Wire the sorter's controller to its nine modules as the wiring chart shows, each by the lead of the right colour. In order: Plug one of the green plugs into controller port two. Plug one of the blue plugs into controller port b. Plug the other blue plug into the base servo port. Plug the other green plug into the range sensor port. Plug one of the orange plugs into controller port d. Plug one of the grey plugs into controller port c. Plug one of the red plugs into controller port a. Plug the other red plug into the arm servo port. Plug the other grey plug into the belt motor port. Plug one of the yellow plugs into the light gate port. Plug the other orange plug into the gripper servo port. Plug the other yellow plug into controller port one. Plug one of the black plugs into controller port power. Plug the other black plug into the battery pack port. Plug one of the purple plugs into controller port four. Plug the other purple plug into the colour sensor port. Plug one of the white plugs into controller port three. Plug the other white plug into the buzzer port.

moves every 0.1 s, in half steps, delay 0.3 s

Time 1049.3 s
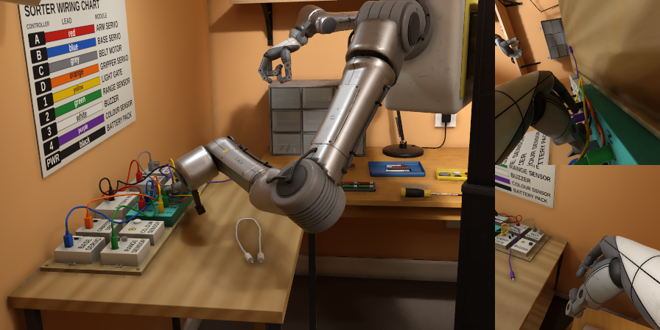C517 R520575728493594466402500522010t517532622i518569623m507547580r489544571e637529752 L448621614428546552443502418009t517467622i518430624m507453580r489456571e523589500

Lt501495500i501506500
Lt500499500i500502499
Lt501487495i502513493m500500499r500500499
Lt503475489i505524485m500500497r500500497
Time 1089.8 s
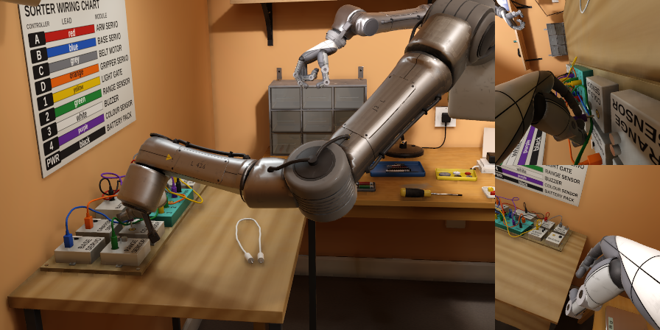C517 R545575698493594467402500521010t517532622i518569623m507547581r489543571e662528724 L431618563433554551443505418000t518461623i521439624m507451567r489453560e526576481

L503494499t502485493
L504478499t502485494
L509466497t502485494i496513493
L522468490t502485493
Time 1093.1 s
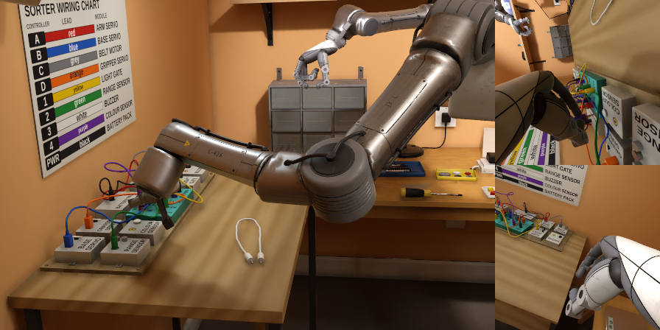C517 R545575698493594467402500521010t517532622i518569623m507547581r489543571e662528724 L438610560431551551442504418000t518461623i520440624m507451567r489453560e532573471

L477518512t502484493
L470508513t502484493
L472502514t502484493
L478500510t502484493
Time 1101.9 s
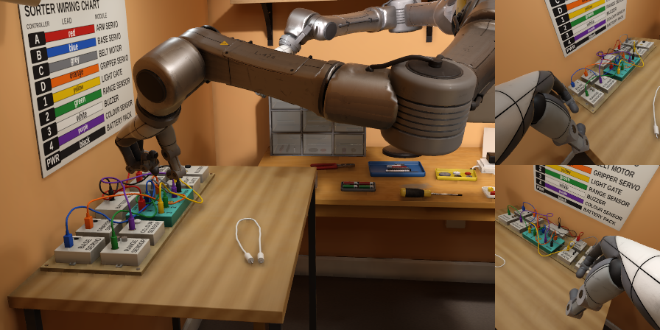C517 R511575665503594466400500492010t517532622i518569623m507547581r489543571e619528724 L463575489520594528582500442010t517468622i518430624m507454580r489457572e554537435

hold
hold
hold
hold
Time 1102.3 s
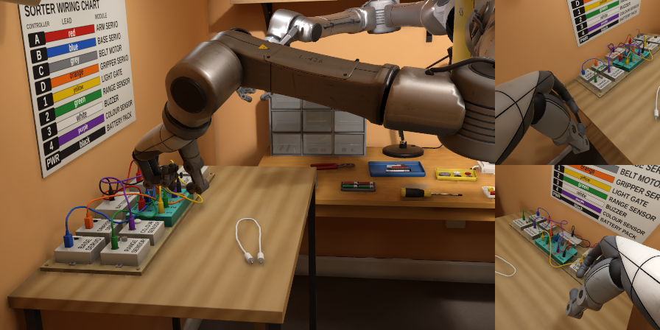C517 R503575653506594467401500483010t517532622i518569623m507547581r489543571e602528721 L471575474517594530587501450010t517468622i518430624m507454580r489457572e569538426

R502512473498502499500
R501526446496502499500
R502542417494504500500
R501548401494504500500
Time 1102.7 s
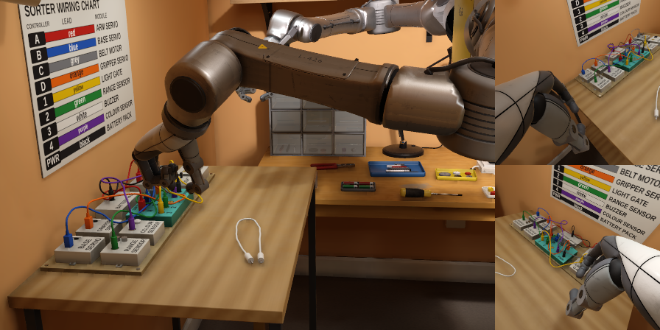C517 R503575653506594466401500484010t517532622i518569623m507547581r489543571e602528721 L471575474517594530587500450010t517468622i518430624m507454580r489457572e569538426

R502554391494506500500
R501556389494506500500
R501554389491506501500
R502554391491504501500
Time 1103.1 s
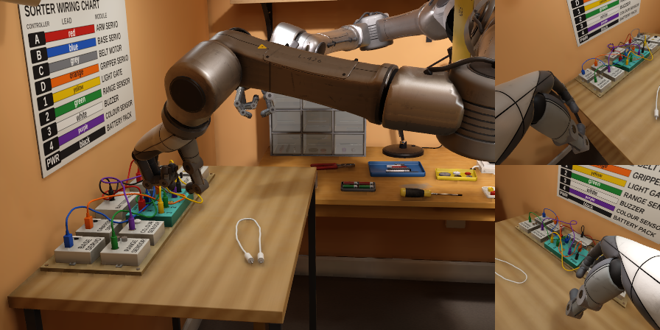C517 R502584636506593463401501486010t517532622i518569623m507547581r489543571e595539717 L471575474517594530587500450010t517468622i518430624m507454580r489457572e569538426

R502554391494504500500
R502554389494506500500
R500556391492506499500e465582419
R502556391491506501500e471578415
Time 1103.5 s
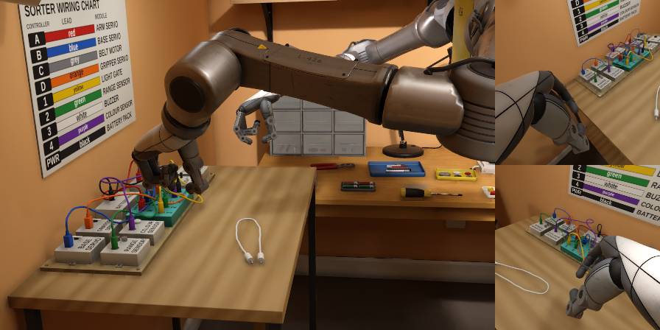C517 R502596612505590458401500490010t517532622i518569623m507547581r489543571e585558706 L471575474517594530586500450010t517468622i518430624m507454580r489457572e569537426

R502554391493506502500
R502554391493506502500
R502554391493504502500
R501554393491504501500
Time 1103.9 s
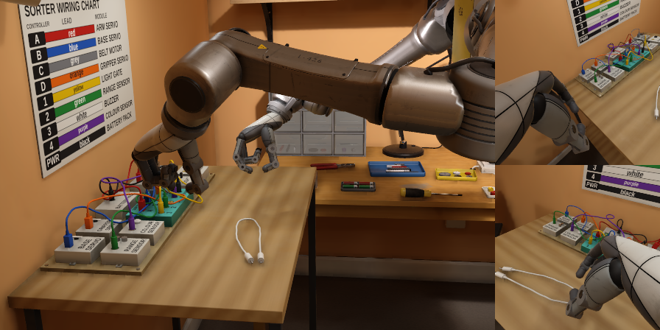C517 R501607589503588453400501494010t517532622i518569623m507547581r489543571e577575690 L471575474517594530586500450010t517468622i518430624m507454580r489457572e569537426

R501548399493506502500e495550406
R500542410494506500500
R501534425496504501500
R502526444496502501500
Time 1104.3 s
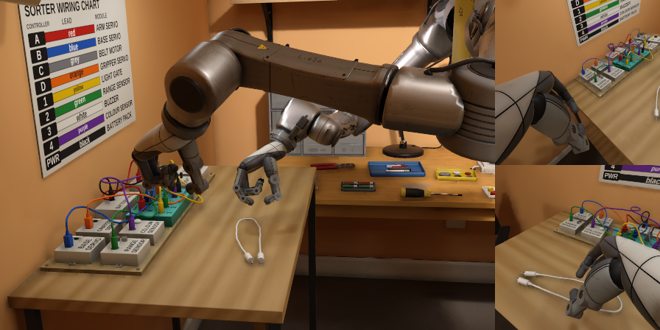C517 R501618566502586448400500497010t517532622i518569623m507547581r489543571e575589670 L471575474517594530586500450010t517468622i518430624m507454580r489457572e569537426

R502512469497502501500
hold
hold
hold
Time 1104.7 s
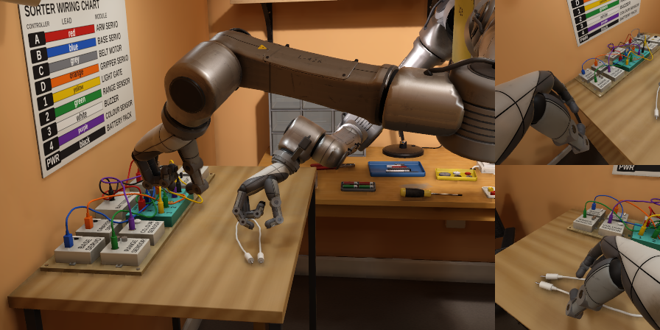C517 R501625551501584446400501499010t517532622i518569623m507547581r489543571e574596654 L471575474517594530586500450010t517468622i518430624m507454580r489457572e569537426

hold
hold
R501500503
R503500505
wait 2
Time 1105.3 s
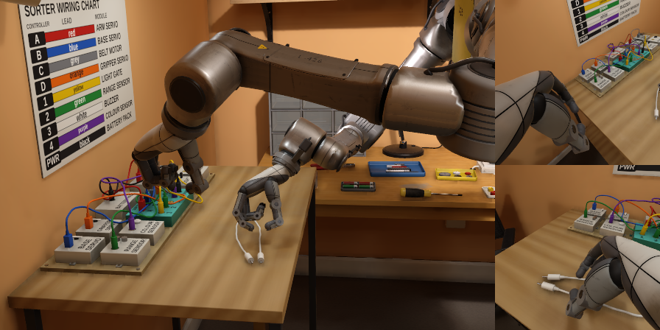C517 R501625551500584446400500500010t517532622i518569623m507547581r489543571e574597653 L471575474517594530586500450010t517468622i518430624m507454580r489457572e569537426

hold
R504506480t500499500i500502500
R509516461
R510528455499500502500e501512458
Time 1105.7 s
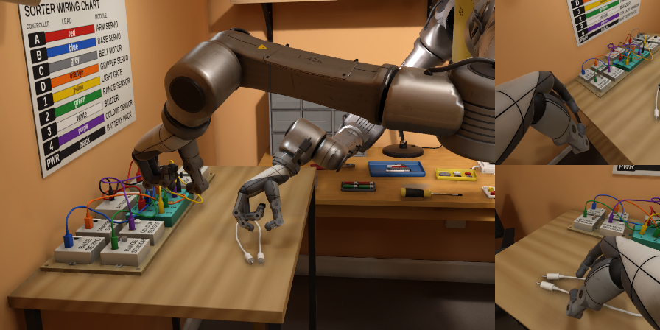C517 R501625551500584446400500500010t517532622i518569623m507547581r489543571e575597653 L471575474517594530586500450010t517468622i518430624m507454580r489457572e569537426

R509534467t500499500
R506534483i499500500
R502528492
R501516490
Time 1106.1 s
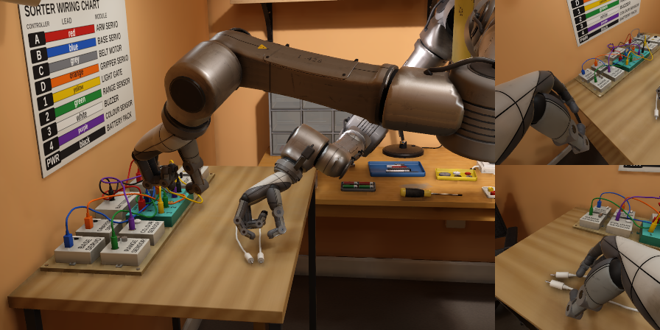C517 R502628545500584446400500500012t516531622i518571624m507547581r489543571e575599648 L471575474517594530586500450010t517468622i518430624m507454580r489457572e569537426

R500506481
R499500477
R499498479
R499498485
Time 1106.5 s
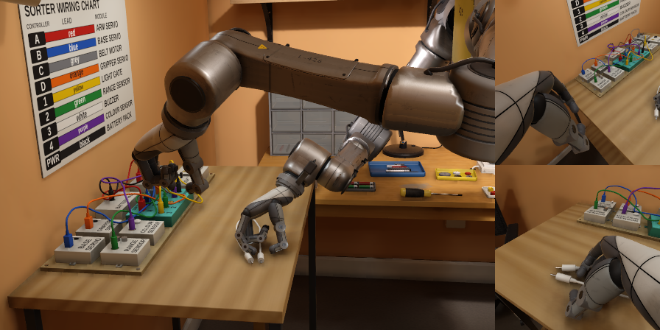C517 R502634542500584446400500500013t516530622i518571624m507547581r489543571e577601644 L471575474517594530586500450010t517468622i518430624m507454580r489457572e569537426

R497500491
R496500494
R497500495t500500501
R499500496
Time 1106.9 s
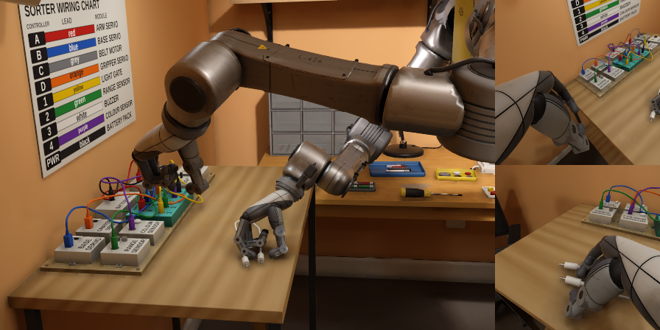C517 R502635537500584446400500500012t516530622i518571623m507547581r489543571e576601640 L471575474517594530587500450010t517468622i518430624m507454580r489457572e569537426

R501500498
hold
Rt500499501
Rt500501500i500499500
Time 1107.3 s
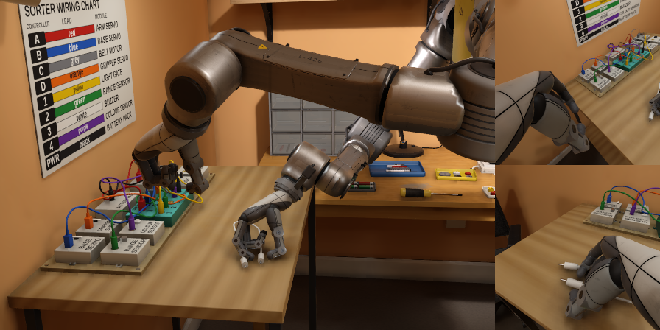C517 R501635536500584446400500500012t516531622i518571623m507547581r489543571e575601638 L471575474517594530586500450010t517468622i518430624m507454580r489457572e569537426

Rt501505500i501495500
hold
Ri501495500
Rt501504500i500495500
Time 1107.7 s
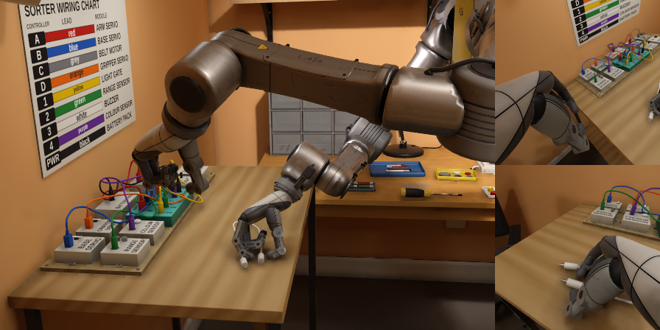C517 R501635536500584446400500500012t516531622i518571623m507547581r489543571e575600638 L471575474517594530586500450010t517468622i518430624m507454580r489457572e569537426

Rt501504500
Ri500495500
Rt500499500i500499500
Rt501511496i502488494m500500498r500500498
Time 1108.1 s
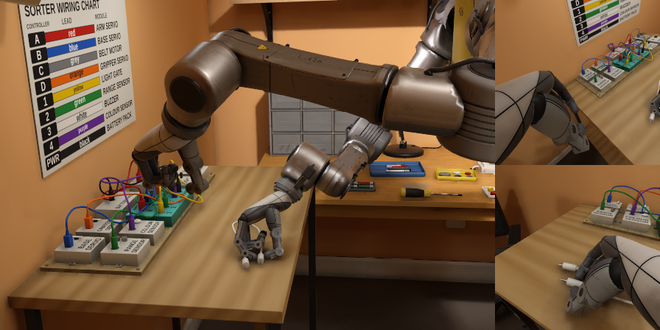C517 R501635536500584446400499500003t517537622i519565624m507547581r489543571e575601638 L471575474517594530586500450010t517468622i518430624m507454580r489457572e569537426

Rt502523490i504478487m500500496r500500497
R502498501t504530485i507472481r500500497
R502490501t503524489i505477486m500500496r500500497
R502482501t502519492i503482490m500500497r500500497
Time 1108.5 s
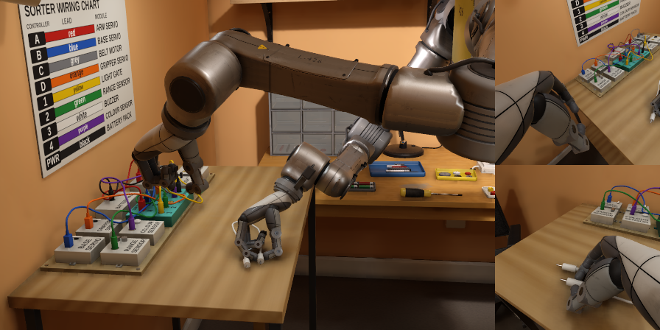C517 R501635536500584446400499500000t518539622i519562623m507547579r489543570e575601638 L471575474517594530586500450010t517468622i518430624m507454580r489457572e569537426

R501468503t501514495i502487494m500500497r500500497e484488505
R501460503t501513495i502488494m500500497r500501497e479486506
R502458501t501513495m500500497r500501497e482486505
R502464501t501513495m500500497r500501497
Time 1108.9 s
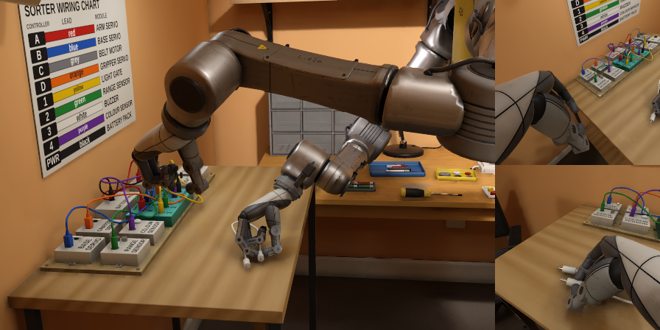C517 R501633536500584445400500500000t518539622i519561623m507547574r489543566e575600638 L471575474517594530586500450010t517468622i518430624m507454580r489457572e569537426

R502476501t501513495m500500497r500501497
Rt501513495m500501497
Rt501513495r500501498
Rt501513495m500501499r500502499
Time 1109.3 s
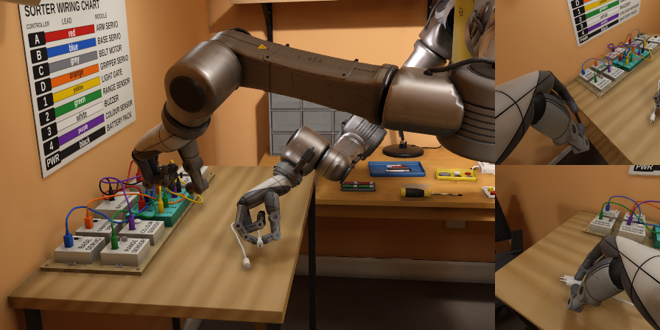C517 R501626536500584445400499500000t518539622i519561623m507547571r489544563e572598639 L471575474517594530586500450010t517468622i518430624m507454580r489457572e569537426

R501496503t501513495m500501499
R498476506511498499500t501513495
R492450510521496500500t501513495
R487422515531496502500t501515494i503486492
R481410521540494500500t502518492i504483490e416418485
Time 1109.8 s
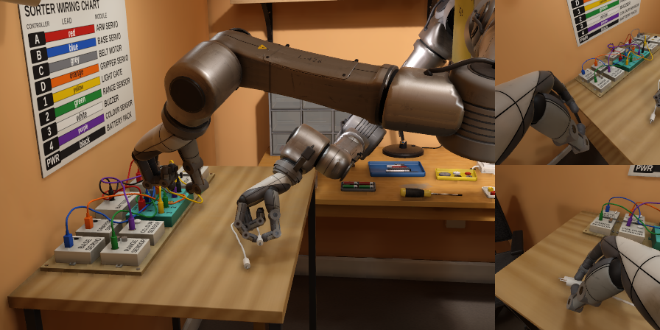C517 R501625536500584446400499500000t518539622i519561623m507548568r489547560e571598639 L471575474517594530586500450010t517468622i518430624m507454580r489457572e569537426

R472410533546492502500t502521491i504481488e411404488
R461424548547492503500t503524489i505478486
R450446562547494503500t503526487i505476484
R444466570546494502500t503529485i506474482
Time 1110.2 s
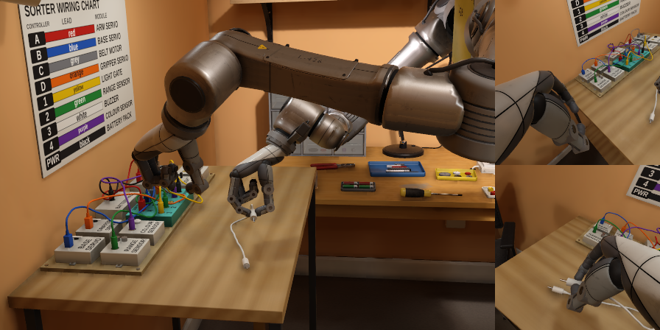C517 R497610540501594467400499496000t518539622i519561623m507549568r489547560e560587638 L471575474517594530586500450010t517468622i518430624m507454580r489457572e569537426

R442482574545492504500t503529485
R442492574545492504500t504529485
R442496574546494507500t503529485e470440501
R442498574546494507500t503528485
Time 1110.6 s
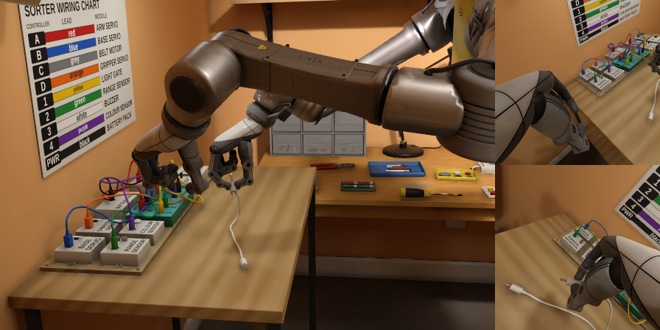C517 R486601554500600499400499491000t518540622i519561623m507549568r489547560e547570638 L471575474517594530586500450010t517468622i518430624m507454580r489457572e569537426

R442498576544494508500t503528485
R442502576544492508500t503528485
R442502574543492510500t503528485
R444502574543492510500t503528485
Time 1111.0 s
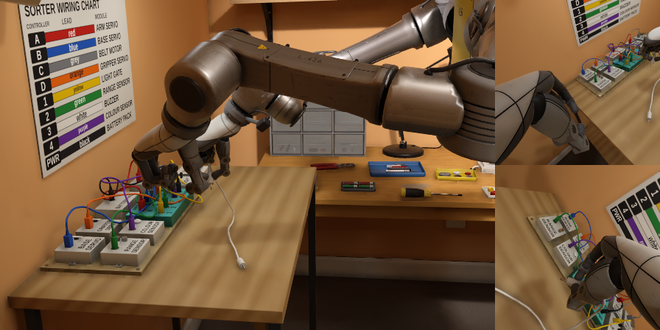C517 R474601570495595531401500486000t518540622i519561623m507549568r489547560e541558640 L471575474517594530587500450010t517468622i518430624m507454580r489457572e569537426

R444504576543494510500t503529485e490474491
R444508576543494510500t503529485e492480487
R447524573541494511500t503528485e499496485
R453540567535494509500t503528485e504514480
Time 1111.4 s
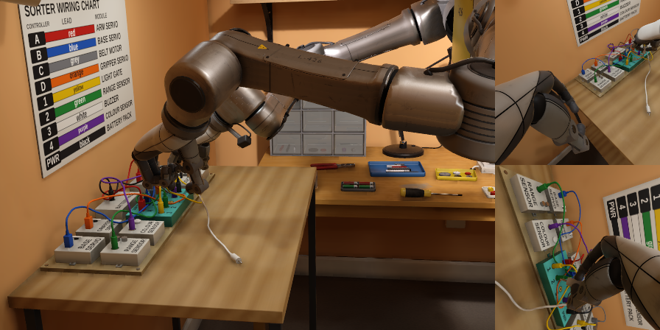C517 R461601587488581558402499480000t518540622i519561623m507549568r489547560e538552639 L471575474517594530587500450010t517468622i518430624m507454580r489457572e569537426

R467558548527494509500t503529485e509528473
R481564532517496506500t503529485
R493558515509496505500t503529485
R498544508505498504500t503529485
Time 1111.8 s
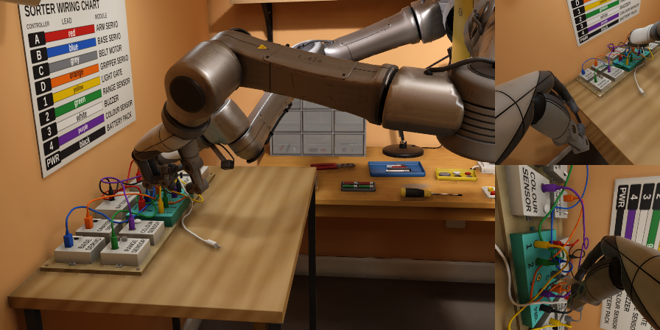C517 R449606602481561577403499477000t518540622i519561623m507549568r489547560e538550637 L471575474517594530587500450010t517468622i518430624m507454580r489457572e569537426

R503526503503498503500t503529485
R504508501t503527486i505475484
Rt502522490i504479488m500501499r500500499
Rt501517493i503484491m500501498r500501498
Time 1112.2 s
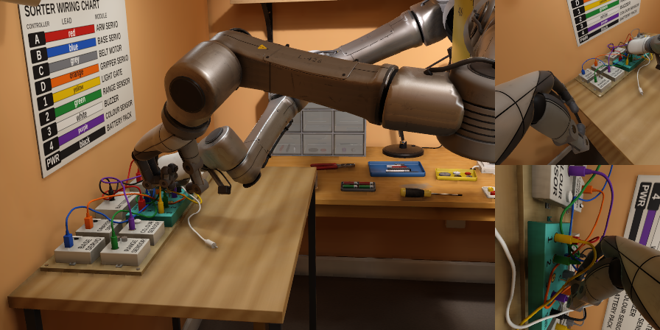C517 R447617605479555581403499475000t518540622i519561623m507549568r489547560e540557632 L471575474517594530587500450010t517468622i518430624m507454580r489457572e569537426

Rt501514495i502487494m500500499r500500499
Rt501514494
Rt501514494i501486493m500499501
Rt502514494m500500501r500500501
